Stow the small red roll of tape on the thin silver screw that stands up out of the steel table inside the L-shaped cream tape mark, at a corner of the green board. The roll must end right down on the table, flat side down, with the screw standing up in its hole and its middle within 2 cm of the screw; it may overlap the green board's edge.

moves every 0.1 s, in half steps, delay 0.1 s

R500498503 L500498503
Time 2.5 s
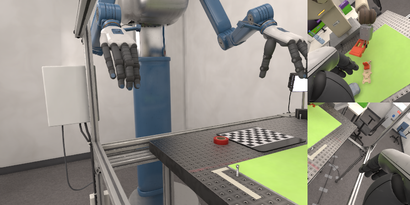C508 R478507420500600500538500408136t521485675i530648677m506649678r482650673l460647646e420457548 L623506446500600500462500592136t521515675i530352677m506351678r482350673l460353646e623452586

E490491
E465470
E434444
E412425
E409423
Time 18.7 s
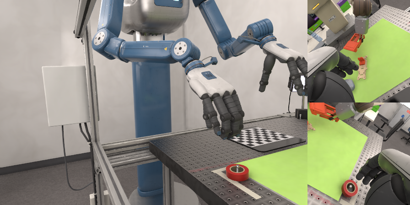C508 R552544405510599504538500408088t521512676i530621678m505621678r482622673l461625655e447465500 L624521447500600500462500592136t521515675i530352677m506351678r482350673l460353646e622467587

done
